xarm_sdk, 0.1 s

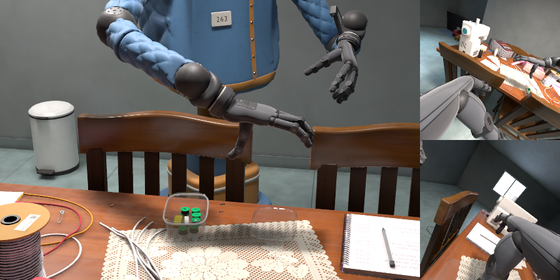R 676 -299 948, 18 25 -95, 69 66 31, 96, tips 17 -37 106, 32 130 107, 6 131 108, -20 130 104. L 456 45 990, -20 -79 -58, -97 9 21, 96, tips 17 13 122, 29 -106 124, 6 -107 125, -18 -107 121. Camera 1564 -1033 1429, -78 51 -37, 55 83 -1
right.set_servo_cartesian([675.6, -299.0, 948.1, 162.1, -3.0, 134.8])
right.set_gripper_position(850)
right.move_thumb(16.5, -36.8, 106.3)
right.move_index(31.8, 129.9, 106.5)
right.move_middle(5.6, 130.8, 107.6)
right.move_ring(-20.5, 130.3, 103.9)
left.set_servo_cartesian([455.6, 45.0, 989.6, 160.4, -51.7, -79.9])
left.set_gripper_position(850)
left.move_thumb(16.8, 12.6, 122.0)
left.move_index(29.1, -105.9, 123.5)
left.move_middle(5.6, -106.9, 124.6)
left.move_ring(-18.0, -107.0, 121.0)

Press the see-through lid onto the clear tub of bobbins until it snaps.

right.set_servo_cartesian([675.9, -298.9, 927.7, 162.1, -3.1, 134.8])
right.move_thumb(16.7, -36.6, 106.6)
right.move_middle(5.6, 130.9, 107.6)
right.move_ring(-20.9, 130.3, 103.9)
left.set_servo_cartesian([455.7, 44.7, 968.9, 160.4, -51.7, -79.9])
